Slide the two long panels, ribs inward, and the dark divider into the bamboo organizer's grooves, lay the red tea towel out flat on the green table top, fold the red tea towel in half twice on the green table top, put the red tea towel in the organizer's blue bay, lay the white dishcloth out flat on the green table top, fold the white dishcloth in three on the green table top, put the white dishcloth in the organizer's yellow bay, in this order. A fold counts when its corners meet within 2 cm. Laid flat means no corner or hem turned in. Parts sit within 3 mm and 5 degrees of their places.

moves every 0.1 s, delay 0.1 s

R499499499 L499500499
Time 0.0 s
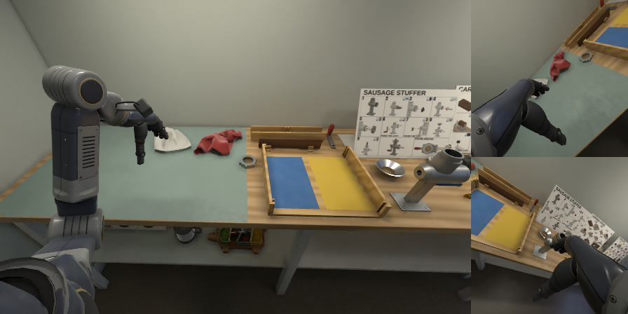C540 R627570315500600500526500597096t515488623i521606624m504606625r487607622l472604602e625566227 L439581358500600500474500403096t515512623i521394624m504394625r487393622l472396602e411597304 E515540

B503501501
B510502505
B519503510
L500501503 B528505514
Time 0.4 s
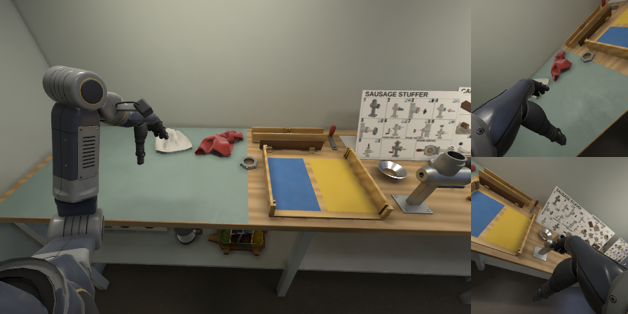C540 R627570315500600500526500597096t515488623i521606624m504606625r487607622l472604602e625566227 L439580359500600500474500403096t515512623i521394624m504394625r487393622l472396602e412597304 E515540

B537508518
B543509522
B548510525
B552511526
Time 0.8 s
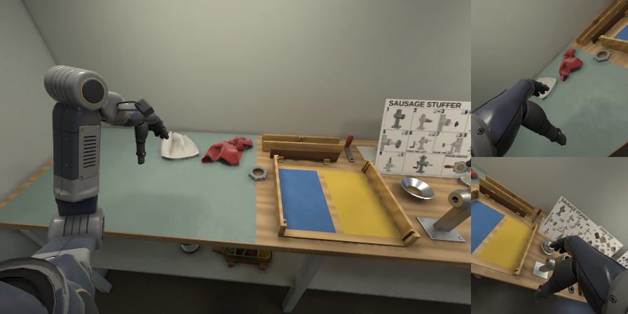C540 R627570315500600500526500597096t515488623i521606624m504606625r487607622l472604602e625566224 L439581359500600500474500403096t515512623i521394624m504394625r487393622l472396602e412597302 E515540

B553512527
B553511527
B551511526
B548510524
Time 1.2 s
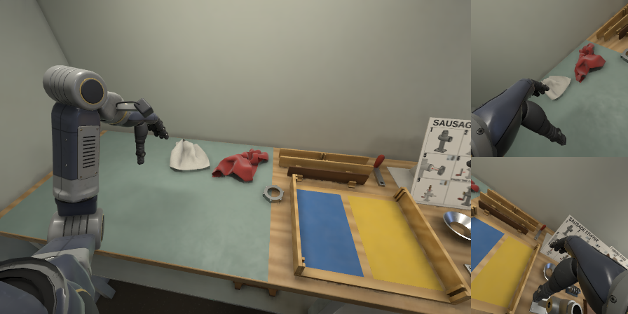C540 R627570315500600500526500597096t515488623i521606624m504606625r487607622l472604602e625566227 L439581358500600500474500403096t515512623i521394624m504394625r487393622l472396602e411596303 E515540

B543509522
B536507518
B528506514
R500499496 B519504510
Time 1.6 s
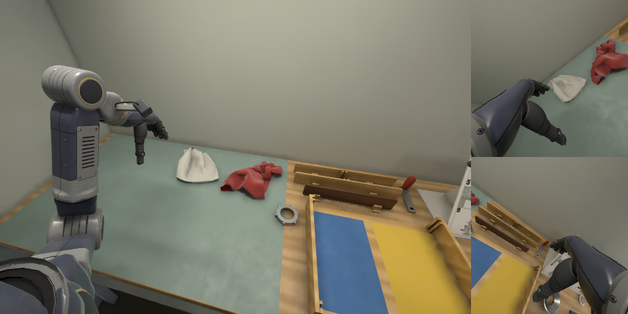C540 R627570314500600499526501597096t515488623i521606624m504606625r487607622l472604602e625566226 L439581358500600500474500403096t515512623i521394624m504394625r487393622l472396602e411596302 E515540

B509502505
hold
hold
hold
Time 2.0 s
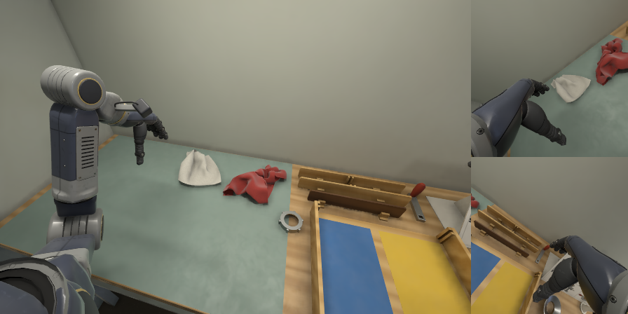C540 R627570314500600500526500597096t515488623i521606624m504606625r487607622l472604602e625566227 L439580358500600500474500403096t515512623i521394624m504394625r487393622l472396602e411597304 E515540

hold
hold
hold
L499499498
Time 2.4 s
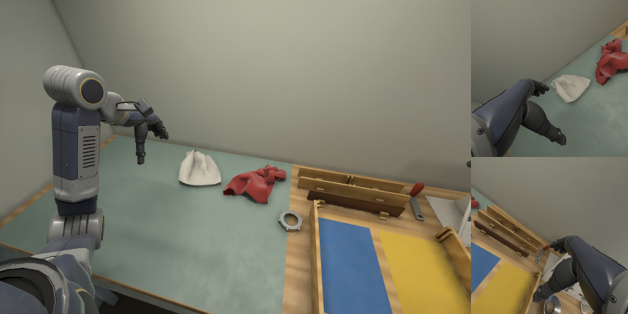C540 R627570315500600500526500597096t515488623i521606624m504606625r487607622l472604602e625566227 L439581358500600500474500403096t515512623i521394624m504394625r487393622l472396602e411596303 E515540

hold
hold
hold
E490502
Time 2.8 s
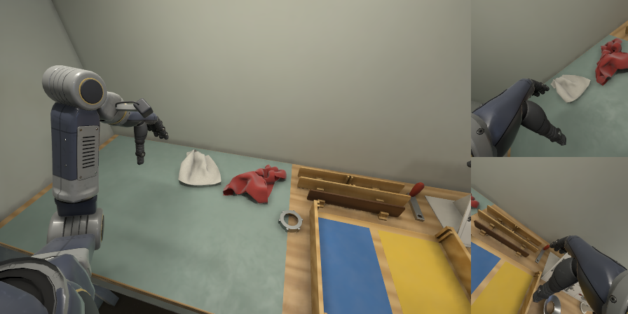C540 R627570315500600500526500597096t515488623i521606624m504606625r487607622l472604602e625566228 L439580358500600500474500403096t515512623i521394624m504394625r487393622l472396602e411597304 E515540

E466508
E432515
E401522
E382527
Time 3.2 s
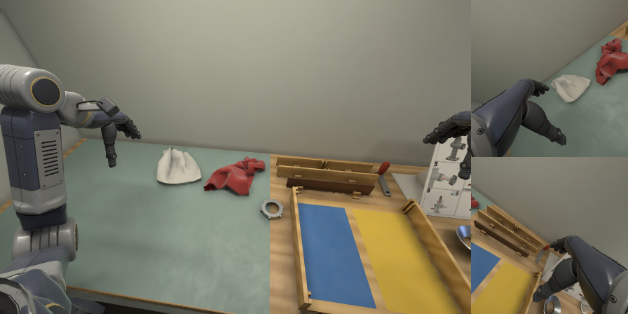C543 R603569344500600500502500600096t515488623i521606624m504606625r487607622l472604602e621565259 L409579341500600500498500400096t515512623i521394624m504394625r487393622l472396602e395595282 E501543

E379527
E393524
E423517
hold
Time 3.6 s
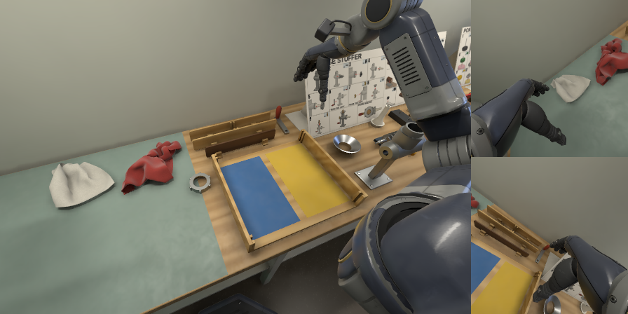C549 R537567381500600500456500590096t515488623i521606624m504606625r487607622l472604602e592562314 L366577290500600500544500410096t515512623i521394624m504394625r487393622l472396602e381593230 E474549

hold
hold
hold
hold
hold
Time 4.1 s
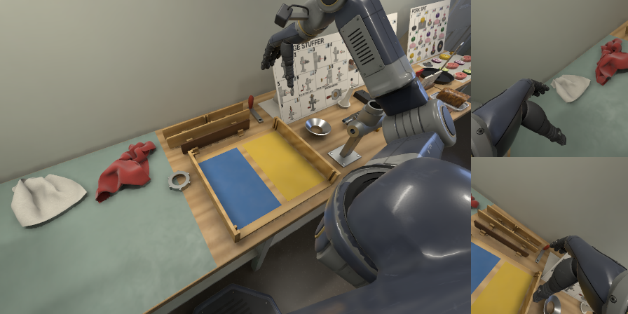C550 R527566384500600500450500587096t515488623i521606624m504606625r487607622l472604602e587562320 L362577282500600500550500413096t515512623i521394624m504394625r487393622l472396602e381592223 E470550

hold
R496503501t500503501i500499500m500499500r500499500l500499500
R490507503t500508502i500496501m500498500r500496500l500497502
R480512507t500504501i500498501
R472516510t500512502i500493502m500494500r500494500l500496502
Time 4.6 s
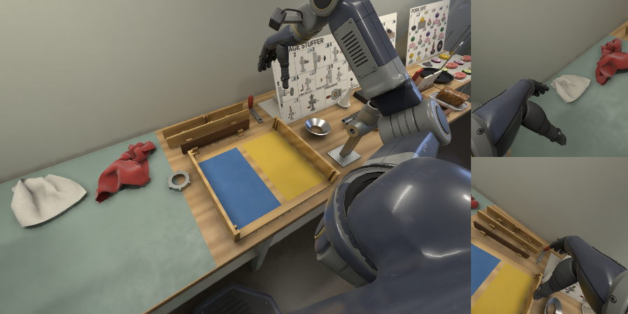C550 R522569386500600500450500587095t515494625i521603625m504605625r488603622l472602603e584563322 L362576282500600500550500413096t515512623i521394624m504394625r487393622l472396602e381592224 E470550

R467520511t500501500i500495501m500497500r500497500l500499500
R466521511t500503499i500495500m500495500r500495500l500498501
R465520511t500500499i500498499m500495500r500495500l500497502e479504513
R465520511t500502499i500498499m500495500r500495500l500496502
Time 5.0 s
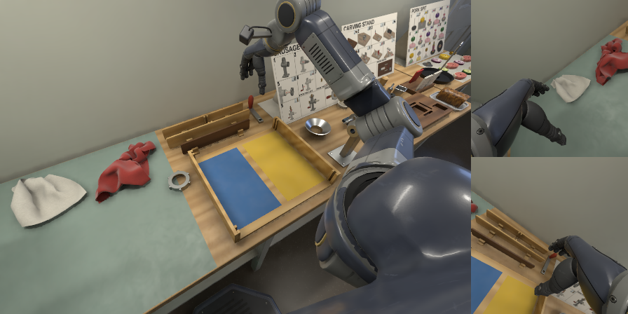C550 R507579391500600499450501587084t515498625i521596626m504599625r488597622l472599605e575565328 L363576282500600500550500413096t515512623i521394624m504394625r487393622l472396602e381592223 E470550

R465520511t500504500i500496500m500495500r500495500l501494503
R465521511t500505500i500495500m500495500r500495500l501495502
R465520512t500506500i500495500m500495500r500495500l500494502
R465519513t500505500i500495500m500495500r500495500
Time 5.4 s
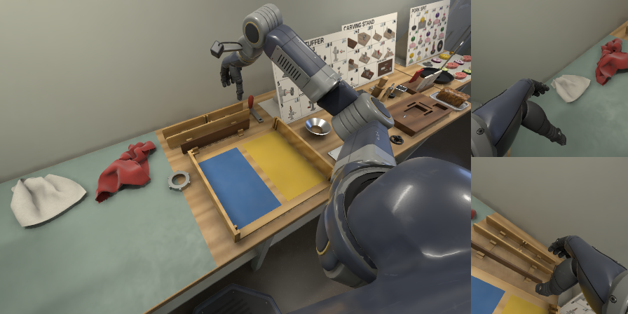C550 R491588397500600499450501587073t515503624i521591625m504592625r488591622l473592608e563568333 L363576282500600500550500413096t515512623i521394624m504394625r487393622l472396602e381592223 E470550

R467520513t500505500i500495500m500495500r500495500l500495501e472501509
R468521513t500505500i500495500m500492500r500495500l500493501
R468520512t500505500i500495500m500495500r500495500
R468520511501499500500t500504500i500495500m500495500r500495500l500495500
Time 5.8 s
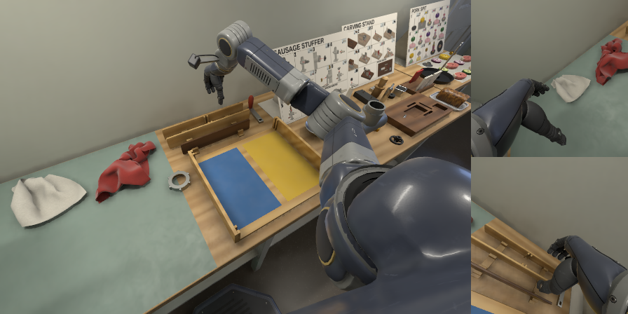C550 R474599404500600499450501587059t515510624i521584625m504584625r488584622l472583610e551569337 L363577282500600500550500413096t515512623i521394624m504394625r487393622l472396602e381592223 E470550

R471521510t500504500i500495500m500495500r500495500l500496500
R475522508t500504500i500495500m500495500r500495500l500497500
R482522506t500504500i500495500m500495500r500496500l500498500
R488523505t500504500r500497500
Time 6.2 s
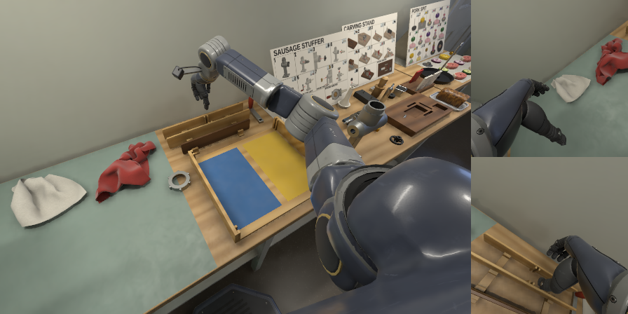C550 R465607407501600499449501586049t515514624i521578625m504579625r488579622l472580609e540571338 L363577282500600500550500413096t515512623i521394624m504394625r487393622l472396602e382592223 E470550

R493523503t500506500i500497500e490507499
R495522502t500502500i500499500m500499500
R497516502t500505500i500496500m500498500
R498510501t500499500i500501500m500499500
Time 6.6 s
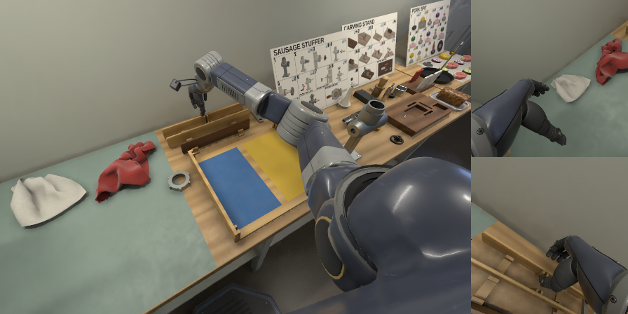C550 R462617409500600500449501586042t515519624i521575625m504577625r488577622l472579609e536574337 L363576282500600500550500413096t515512623i521394624m504394625r487393622l472396602e381592223 E470550

R499504500i500501500
hold
R501499499
hold
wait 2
